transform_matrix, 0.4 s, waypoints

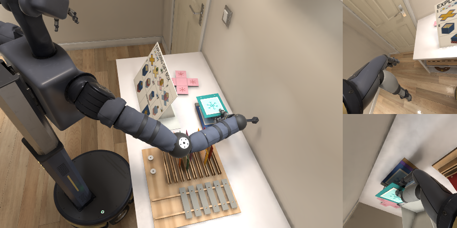R 610 -460 92, 60 77 -19, -16 -11 -98, 0, tips 14 39 124, 24 51 126, 8 53 125, -10 43 56, -22 42 51. L 317 374 342, 0 0 -100, -100 0 0, 96, tips 15 12 123, 21 -106 124, 4 -106 125, -13 -107 122, -28 -104 102. Base. Camera -168 -729 1002, 50 38 -78, 66 -75 6
right matrix: 0.780 -0.158 0.605 0.610 -0.623 -0.112 0.774 -0.460 -0.055 -0.981 -0.186 0.092; gripper: 0.000; thumb: 0.014 0.039 0.124; index: 0.024 0.051 0.126; middle: 0.008 0.053 0.125; ring: -0.010 0.043 0.056; little: -0.022 0.042 0.051
left matrix: 0.000 -1.000 0.000 0.317 -1.000 0.000 0.000 0.374 0.000 0.000 -1.000 0.342; gripper: 0.096; thumb: 0.015 0.012 0.123; index: 0.021 -0.106 0.124; middle: 0.004 -0.106 0.125; ring: -0.013 -0.107 0.122; little: -0.028 -0.104 0.102
base: 0.000 0.000 0.000

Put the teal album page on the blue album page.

right matrix: 0.762 -0.205 0.614 0.610 -0.639 -0.086 0.765 -0.461 -0.104 -0.975 -0.196 0.075; thumb: 0.023 0.074 0.105; index: 0.018 0.031 0.116; middle: 0.005 0.035 0.114; little: -0.021 0.042 0.051
